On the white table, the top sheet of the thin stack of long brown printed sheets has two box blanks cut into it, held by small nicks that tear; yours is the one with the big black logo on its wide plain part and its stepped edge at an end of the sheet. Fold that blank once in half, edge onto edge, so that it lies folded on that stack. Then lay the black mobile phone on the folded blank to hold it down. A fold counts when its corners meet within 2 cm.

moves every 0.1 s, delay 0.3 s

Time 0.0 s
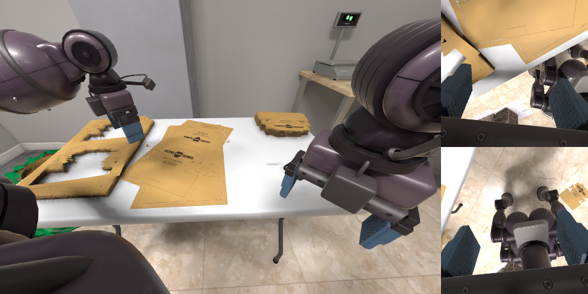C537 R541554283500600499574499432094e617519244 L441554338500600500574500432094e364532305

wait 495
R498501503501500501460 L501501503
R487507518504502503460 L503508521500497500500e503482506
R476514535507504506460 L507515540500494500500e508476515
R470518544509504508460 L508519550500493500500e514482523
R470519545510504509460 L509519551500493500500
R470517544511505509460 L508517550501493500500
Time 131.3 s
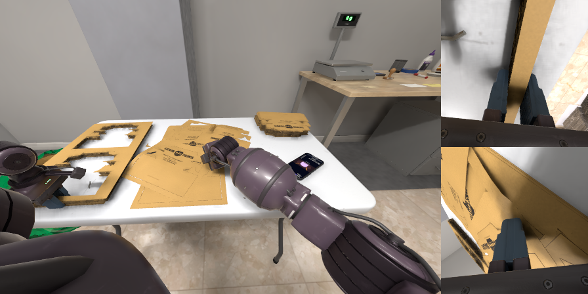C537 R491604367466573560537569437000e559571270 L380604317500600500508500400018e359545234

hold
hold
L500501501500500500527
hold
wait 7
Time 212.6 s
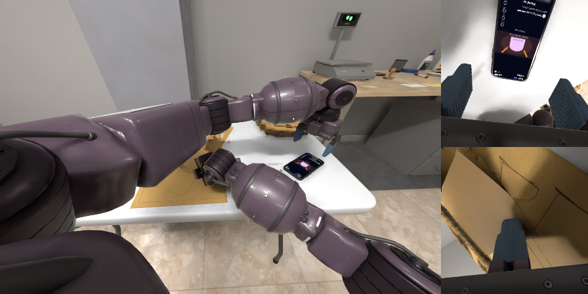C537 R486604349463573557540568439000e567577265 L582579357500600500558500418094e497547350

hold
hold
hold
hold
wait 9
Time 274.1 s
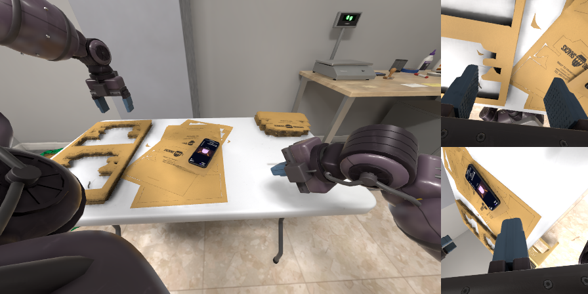C537 R539569318463573557539568439000e616562235 L406557384500600500600500508080e391475307

hold
hold
hold
hold
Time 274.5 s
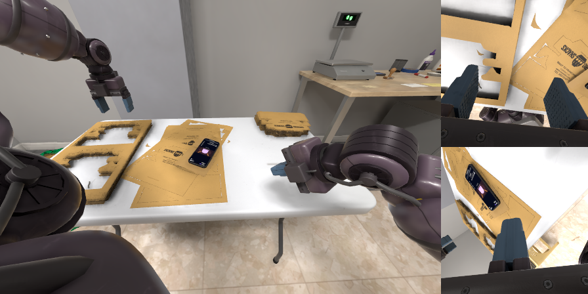C537 R539569318463573557539568439000e616562235 L406557384500600500600500508080e391475307

hold
hold
hold
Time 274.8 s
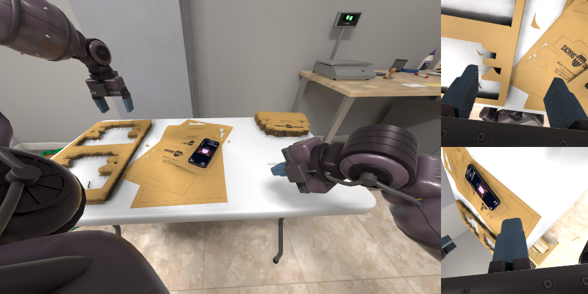C537 R539569318463573557539568439000e616562235 L406557384500600500600500508080e391475307

hold
hold
hold
hold
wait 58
done
